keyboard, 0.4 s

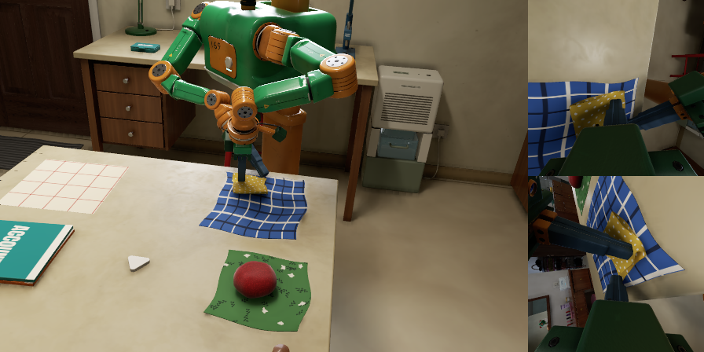R 24 565 1051, 55 56 -62, -36 83 42, 0. L -28 563 1022, -2 94 35, -3 -35 94, 0. Camera 583, 2 48 88, 100 -5 0

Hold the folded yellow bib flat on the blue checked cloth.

L> d2 r17 s5 k1
